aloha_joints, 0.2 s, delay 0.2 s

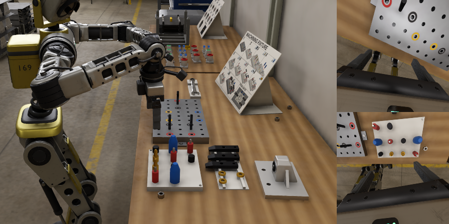R joints 71 96 -53 106 103 -103 16, 320 -460 198, 4 11 -99, -4 -99 -11, 110. L joints 86 11 -84 94 86 -96 82, 403 -21 102, 0 0 -100, 0 -100 0, 110. Torso joints 430. Base. Camera 100 -1516 690, 22 88 -41, 97 -24 2
[1.496, 0.197, -1.464, 1.642, 1.504, -1.668, 1.438, 1.00, 1.232, 1.680, -0.922, 1.856, 1.798, -1.796, 0.273, 1.00, 0.430, 0.000, 0.000, 0.000]

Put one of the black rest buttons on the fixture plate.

[1.494, 0.197, -1.465, 1.642, 1.502, -1.667, 1.438, 1.00, 1.242, 1.563, -0.970, 1.702, 1.677, -1.802, 0.179, 1.00, 0.431, 0.000, 0.000, 0.000]
